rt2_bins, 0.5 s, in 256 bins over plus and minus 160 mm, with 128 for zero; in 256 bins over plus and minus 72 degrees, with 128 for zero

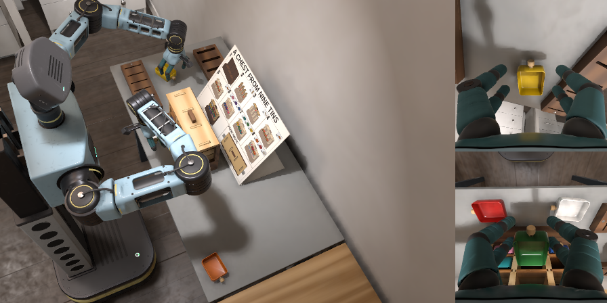R 328 31 130, 14 0 -99, -1 100 0, 44, tips 19 -30 131, 19 30 131, -19 34 131, -19 -34 131. L 512 361 68, -6 13 -99, -91 -41 0, 71, tips 19 44 131, 19 -43 131, -19 -43 131, -19 43 131. Base. Camera 151 -723 1352, 27 43 -86, 91 -41 8

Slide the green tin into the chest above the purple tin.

0 152 128 128 128 127 128 154 128 128 128 128 128 128 128 127 127 128 130 127 128 128 128 128 128 128 93 128 128 128 128 128 128 128 128 128 128 128 128 128 128 128
